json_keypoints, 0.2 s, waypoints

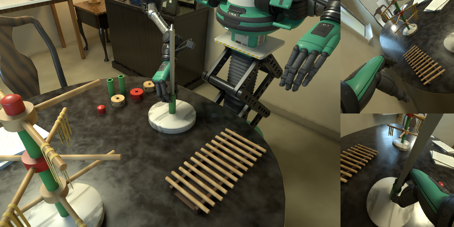R 525 72 98, -6 38 -92, 99 13 -1, 21, tips 14 27 124, 24 63 125, 6 63 125, -10 43 56, -22 42 51. L 411 444 313, 0 0 -100, -100 0 0, 96, tips 15 12 123, 21 -106 124, 4 -106 125, -13 -107 122, -28 -104 102. Base. Camera 1019 674 627, -50 -61 -61, -78 63 0
{"right": {"points": [531.9, 25.7, 208.4, 504.7, 69.1, 98.0, 545.4, 74.5, 97.7], "thumb": [14.4, 26.9, 124.2], "index": [23.8, 62.6, 124.6], "middle": [5.5, 63.4, 124.8], "ring": [-10.0, 42.9, 55.9], "little": [-21.8, 41.6, 51.1]}, "left": {"points": [410.9, 444.3, 433.3, 352.9, 444.2, 313.3, 468.9, 444.2, 313.3], "thumb": [15.0, 12.0, 123.1], "index": [21.1, -105.7, 124.2], "middle": [4.0, -106.2, 125.3], "ring": [-12.6, -106.9, 121.6], "little": [-28.2, -104.4, 102.2]}, "base": [0.0, 0.0, 0.000]}

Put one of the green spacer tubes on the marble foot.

{"right": {"points": [532.7, 25.1, 209.0, 505.1, 68.5, 98.6, 546.7, 74.0, 98.4], "thumb": [14.5, 26.1, 124.1], "index": [23.8, 63.6, 124.6], "middle": [5.5, 64.4, 124.8], "ring": [-10.0, 42.5, 56.2], "little": [-21.3, 40.9, 51.0]}, "left": {"points": [410.9, 444.2, 433.4, 352.9, 444.1, 313.4, 468.9, 444.2, 313.4]}, "base": [-0.1, 0.1, 0.000]}
